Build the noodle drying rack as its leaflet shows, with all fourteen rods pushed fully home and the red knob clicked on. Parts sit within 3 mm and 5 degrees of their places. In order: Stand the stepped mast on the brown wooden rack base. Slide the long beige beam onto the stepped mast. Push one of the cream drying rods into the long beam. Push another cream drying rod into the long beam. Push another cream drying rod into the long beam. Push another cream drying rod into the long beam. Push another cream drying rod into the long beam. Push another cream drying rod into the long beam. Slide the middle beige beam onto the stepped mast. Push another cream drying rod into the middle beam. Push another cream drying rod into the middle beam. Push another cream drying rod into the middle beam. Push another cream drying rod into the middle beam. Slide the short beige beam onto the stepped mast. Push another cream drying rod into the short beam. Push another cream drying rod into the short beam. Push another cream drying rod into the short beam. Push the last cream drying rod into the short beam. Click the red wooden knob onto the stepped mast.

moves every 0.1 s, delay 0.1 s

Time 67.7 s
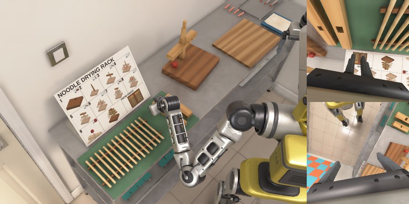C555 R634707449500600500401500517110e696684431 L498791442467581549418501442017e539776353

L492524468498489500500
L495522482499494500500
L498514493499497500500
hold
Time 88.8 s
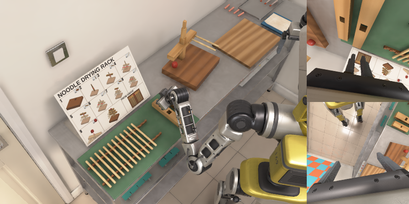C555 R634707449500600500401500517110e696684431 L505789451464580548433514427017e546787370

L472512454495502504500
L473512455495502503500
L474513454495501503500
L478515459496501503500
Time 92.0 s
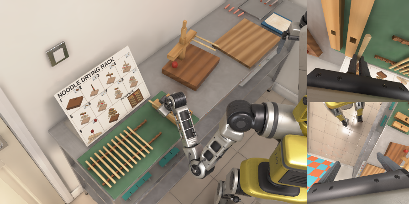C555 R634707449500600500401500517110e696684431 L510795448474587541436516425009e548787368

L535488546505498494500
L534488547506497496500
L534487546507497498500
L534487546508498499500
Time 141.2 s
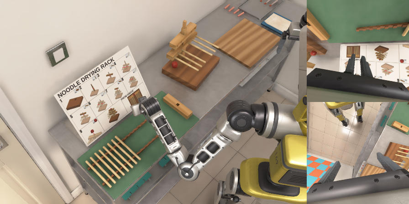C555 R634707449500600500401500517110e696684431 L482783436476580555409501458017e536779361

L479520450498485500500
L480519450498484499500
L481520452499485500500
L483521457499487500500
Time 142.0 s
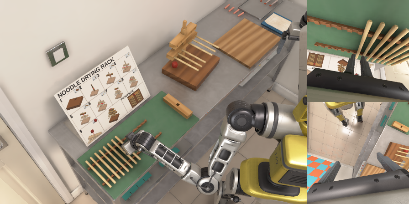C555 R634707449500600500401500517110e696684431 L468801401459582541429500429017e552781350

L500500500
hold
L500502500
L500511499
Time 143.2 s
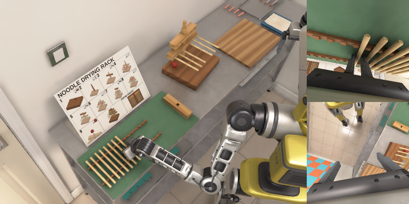C555 R634707449500600500401500517110e696684431 L468810401459582540430500429017e555783351

hold
hold
L500497500
L502487502e498500502
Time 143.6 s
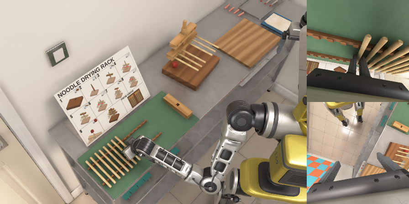C555 R634707449500600500401500517110e696684431 L468810401459582540430500428009e555783351

L506478507501499499500
L516475520502499498500
L525477533503499497500
L531481540504499497500
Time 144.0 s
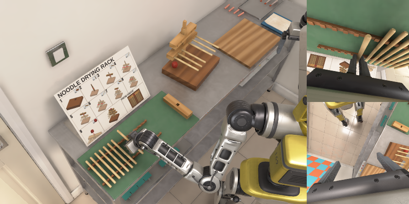C555 R634707449500600500401500517110e696684431 L473801406460582541431502428009e554783352

L533484542504499497500
L533485541504499497500
L533484541504498497500
L534484542505498496500
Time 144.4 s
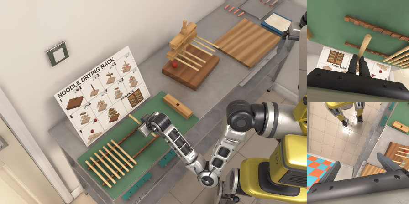C555 R634707449500600500401500517110e696684431 L487794424462581545433509427009e555787359

L535484542505499496500
L534483542504499497500
L533483543504499497500
L533484543504499496500
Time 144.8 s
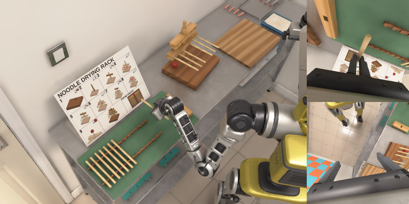C555 R634707449500600500401500517110e696684431 L503786444465580549436518426009e554790374

L533484542504499496500
L533483541504499497500
L534482541504499497500
L535482542504499496500
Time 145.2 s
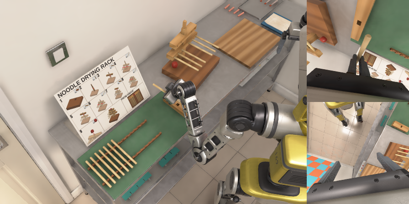C555 R634707449500600500401500517110e696684431 L518779462468578553438525426009e553791390

L534483543504499496500
L534483543505499497500
L534483541505499497500
L534485540504499497500
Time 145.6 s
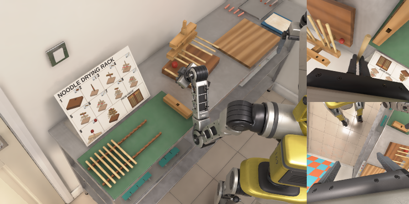C555 R634707449500600500401500517110e696684431 L531772478470577557441532426009e555789404

L534486541504499497500
L535488542504499497500
L535490544504499497500
L534492545504499497500
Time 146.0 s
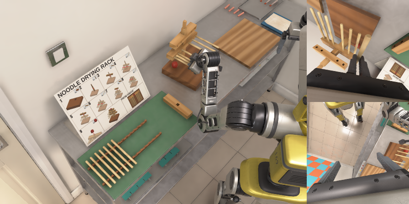C555 R634707449500600500401500517110e696684431 L545767496472575560444538427009e561785419

L533494546504499497500
L533497545504499497500
L533499544503499497500
L532501544503500498500
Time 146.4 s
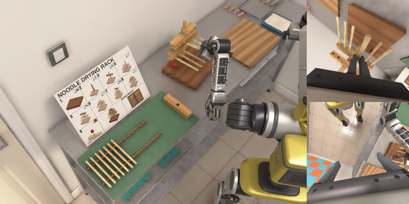C555 R634707449500600500401500517110e696684431 L562764517474573563448545427009e573777433

L531502544503500498500
L530502544503499498500
L524501541503500498500
L509501532502500498500
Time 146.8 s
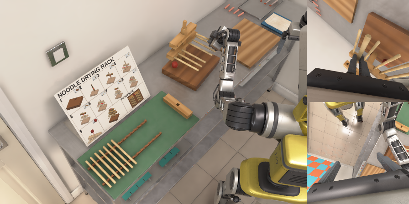C555 R634707449500600500401500517110e696684431 L574765536475571566450548428009e580768442

L495501521
L492501511501500499500
L495501505
L498501501
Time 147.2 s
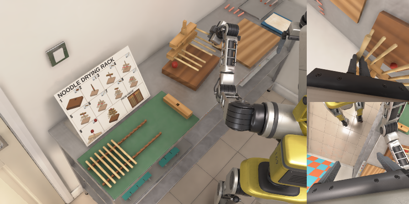C555 R634707449500600500401500517110e696684431 L572765542476571567450550429009e580765445

hold
hold
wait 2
L499500501
L497500502
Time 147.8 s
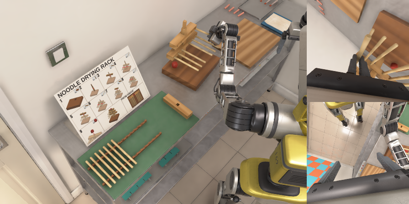C555 R634707449500600500401500517110e696684431 L572765542476571567450550429009e580765445

L496500503
L496500504
L496500504
L496499503
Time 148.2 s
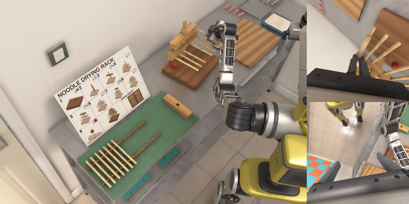C555 R634707449500600500401500517110e696684431 L570765544476571567450550429009e579764446

L495500503500499500500
L495500504
L496500504
L496499503
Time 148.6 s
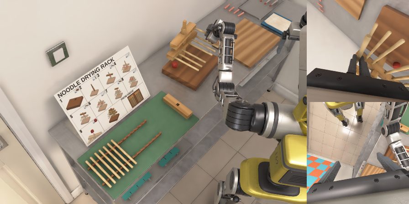C555 R634707449500600500401500517110e696684431 L568765545475571566451550429009e578762446

L496500503
L495500503500499499500
L495500504
L496500504
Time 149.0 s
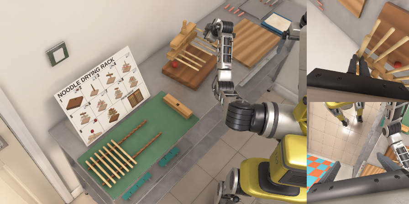C555 R634707449500600500401500517110e696684431 L567765546476571566452550428009e578762447

L496500503
L496500503
L497500502
L498500502
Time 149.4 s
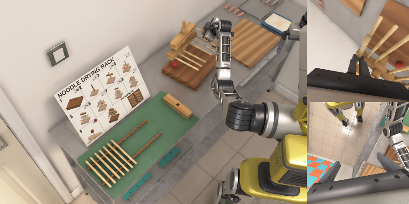C555 R634707449500600500401500517110e696684431 L565765548476571566452550428009e577760448

L499501500500499501500
L501501499
L502501498501500502500
L502501498
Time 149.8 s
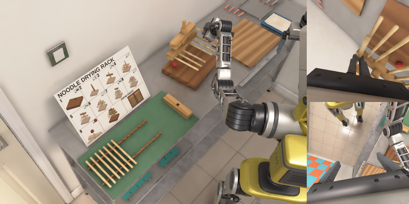C555 R634707449500600500401500517110e696684431 L566765547474570566452550428009e577761448

hold
hold
L500500500500500500515
L500500500500500500510
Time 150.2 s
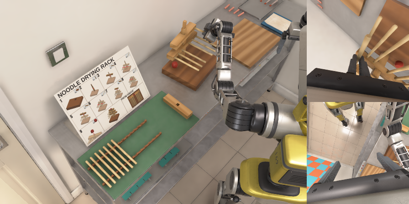C555 R634707449500600500401500517110e696684431 L566765547474570567451550428014e577761447

hold
hold
hold
L497494496
L492485489
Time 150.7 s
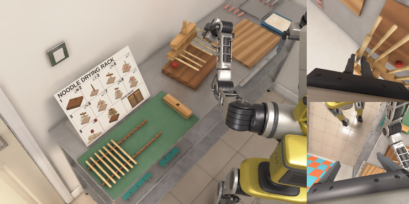C555 R634707449500600500401500517110e696684431 L566765547474570567451550428019e577761447

L484486477499500501500
L476496465497501502500e483519486
L471506457496502502500e478525480
L469510455496502503500
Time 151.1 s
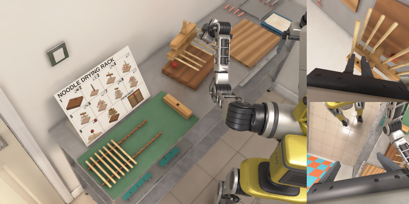C555 R634707449500600500401500517110e696684431 L558761535473571565450547428019e571768442

L469512454496501503500
L469512454496501503503
L469513453496501503500
L470514453495502503495
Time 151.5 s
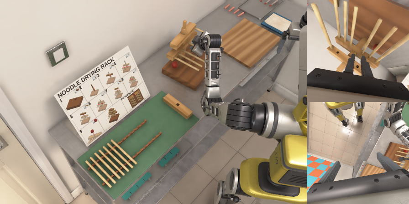C555 R634707449500600500401500517110e696684431 L545765516472573562446542427022e563778430

L470514453495502503500
L470512453496501503500
L469512453496501503500
L467512454495501503500
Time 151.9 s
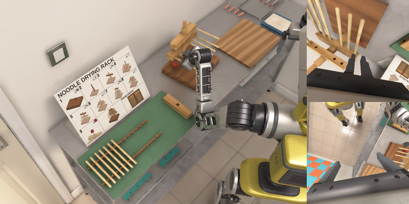C555 R634707449500600500401500517110e696684431 L532771496470575559443535426017e556785416

L467512455495501503500e482508464
L468511456496501503500
L469511456496501503500
L470511455496502503500
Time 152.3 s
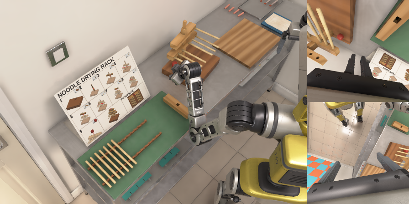C555 R634707449500600500401500517110e696684431 L520775479468577555440529425017e550788404

L471511454496502503500
L470511454496501503500
L470512454496501502500
L469512453496501503500
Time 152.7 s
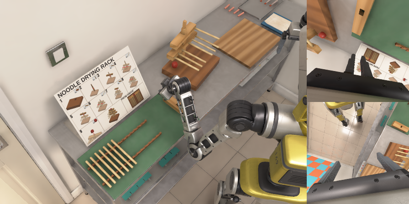C555 R634707449500600500401500517110e696684431 L505780457466579552437522426017e549790384

L468512453496501503500
L468512455496501503500
L469513455496501503500
L470514454496501503500
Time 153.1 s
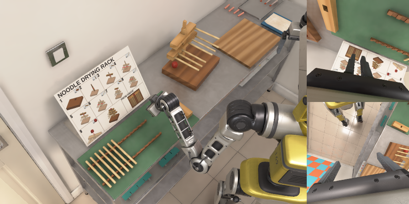C555 R634707449500600500401500517110e696684431 L492785438464580548434515426017e550788370

L470512454496501503500
L470511454496501503500
L469511454496501503500
L469512454496502503500
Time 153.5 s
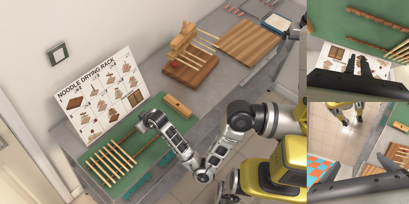C555 R634707449500600500401500517110e696684431 L481790420462581545433509427017e550786361

L470513455496502503500
L471514457496501503500
L478517467497500502500
L488519480498500501500
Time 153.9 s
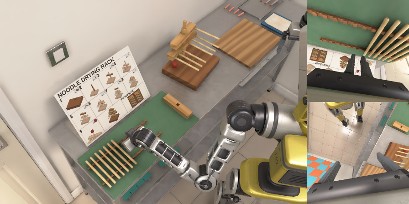C555 R634707449500600500401500517110e696684431 L468795401460582542430502428017e549782353

L495515491499500501500
hold
L500501500
hold
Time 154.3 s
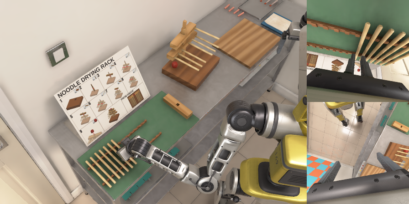C555 R634707449500600500401500517110e696684431 L464801395459582540430500428017e551781351

hold
L500507501
L500517501
L500522501
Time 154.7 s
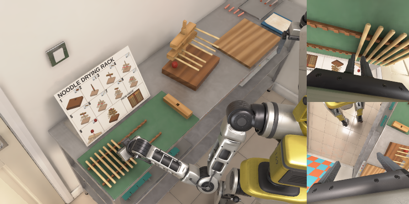C555 R634707449500600500401500517110e696684431 L464803396458582540430500428017e551782351

L500520500
L500512499
hold
L500501500
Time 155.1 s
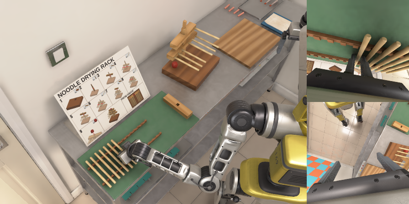C555 R634707449500600500401500517110e696684431 L464810396459582540430500428017e553783353

L500500500500500499483
hold
hold
L500500500
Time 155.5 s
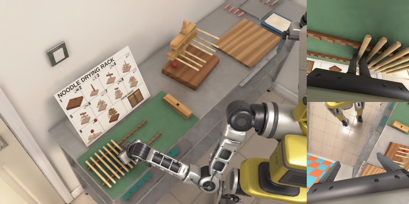C555 R634707449500600500401500517110e696684431 L464810396459582540430500428009e553783353

hold
L501492501e499501502
L502481503
L510474513501500499500
L521474526503499498500
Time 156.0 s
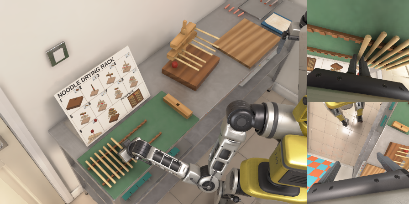C555 R634707449500600500401500517110e696684431 L466803398459582541430501428009e552783353

L529476535504499497500
L532479539505499496500
L533481540505498496500
L534483541505498496500
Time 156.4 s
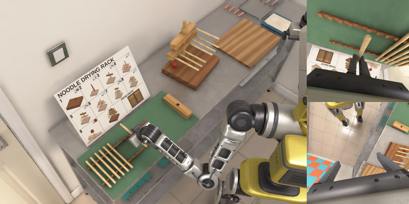C555 R634707449500600500401500517110e696684431 L477795412462581544432508427009e553785356

L534482541505499496500e502509523
L534481541505499496500
L534481541504498496500
L535481541504498496500
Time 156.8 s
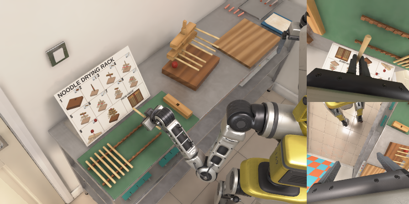C555 R634707449500600500401500517110e696684431 L492787429465580549435517426009e554789365

L535481542505499496500
L534481542505499496500
L534481541505499496500
L534480540505499496500
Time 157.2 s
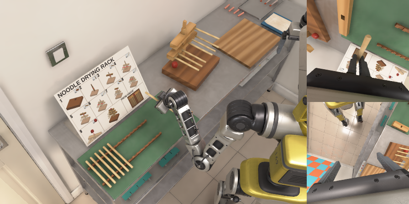C555 R634707449500600500401500517110e696684431 L507779447468578553438525426009e552791378

L533480540505498496500
L533480541505498496500
L534483540504499496500
L534486539504499496500
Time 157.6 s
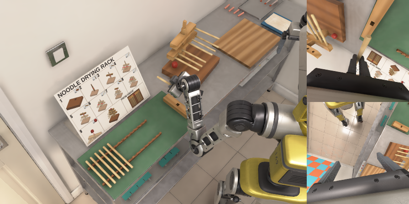C555 R634707449500600500401500517110e696684431 L523770466471576558442534426009e551789398

L534488541504499497500
L534489543504499497500
L533491544504499497500
L532494544504500498500
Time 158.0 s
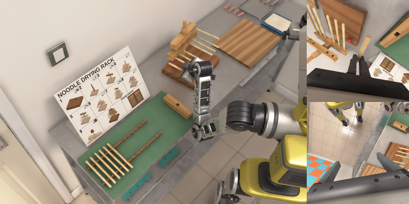C555 R634707449500600500401500517110e696684431 L536765482473575561445540427009e554787410

L532496545503500498500
L532497546503500498500
L532498545503499498500
L532500544
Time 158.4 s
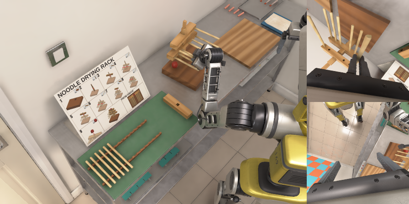C555 R634707449500600500401500517110e696684431 L549764501474573564447544428009e561783423

L531501544502500498500
L531503545503500498500
L531504546503500498500
L530504546502500498500
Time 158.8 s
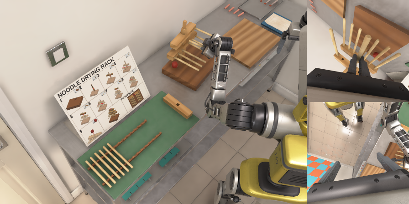C555 R634707449500600500401500517110e696684431 L565764523475571565449548428009e572775435

L518503538
L502501527501500499500
L493500516
L494500507
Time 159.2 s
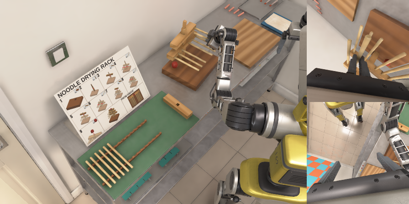C555 R634707449500600500401500517110e696684431 L568765535476571566450549429009e575770441

L497501502
hold
hold
hold
hold
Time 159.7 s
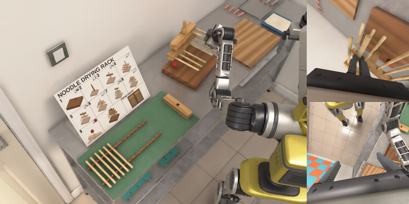C555 R634707449500600500401500517110e696684431 L567765536476571566450550429009e575769442

L499500500
L496500500501500500500
L495500501
L495500503
L496500504500499500500
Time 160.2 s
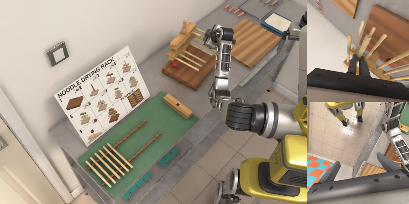C555 R634707449500600500401500517110e696684431 L565765536476570567450550429009e574769441

L496500504
L495499503
L495500503
L496500503
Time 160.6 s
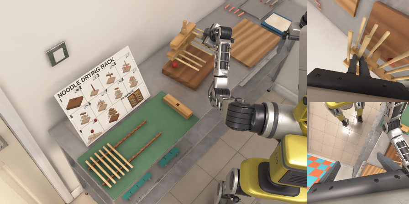C555 R634707449500600500401500517110e696684431 L564765538476570567451550429009e573768442

L496500503500499500500
L496499503
L495500504
L495500504500499500500
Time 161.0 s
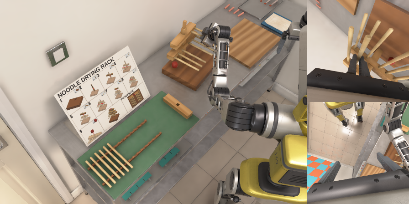C555 R634707449500600500401500517110e696684431 L562765539475570566452550428009e573767443

L495500503
L496499502
L497500502
L499500501
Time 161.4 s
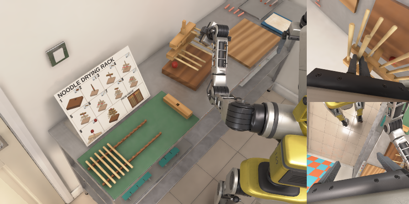C555 R634707449500600500401500517110e696684431 L560765540475571566452550428009e572766444

L500501499
L501501499501500501500e497502498
L502501499
L502501499500499501500
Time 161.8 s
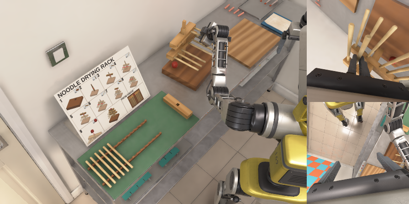C555 R634707449500600500401500517110e696684431 L561765540474570567452551429009e572767443

hold
hold
hold
L500500500500500500515
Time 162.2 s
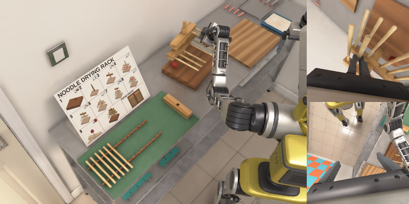C555 R634707449500600500401500517110e696684431 L561765540473570567452550428009e572767443

L500500500500500500510
hold
hold
L498497498
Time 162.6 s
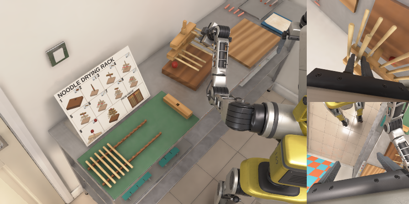C555 R634707449500600500401500517110e696684431 L561765540473570567452550428019e572767443

L495489492
L489485483
L481492471498501501500
L474502461497502502500
